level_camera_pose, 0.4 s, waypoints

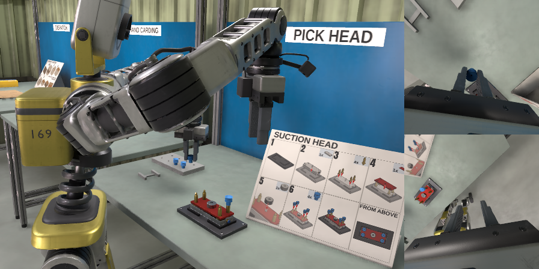R 117 190 686, 0 100 0, 20 0 -98, 40. L -26 427 1213, 0 100 1, 96 1 -27, 22. Base. Camera 563, 1 27 96, 100 -3 0
R529547421500600500520500402040 L493607553500600501596501473022 B500500500

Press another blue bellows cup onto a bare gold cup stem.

R529548421 L507607519500600501595501470000
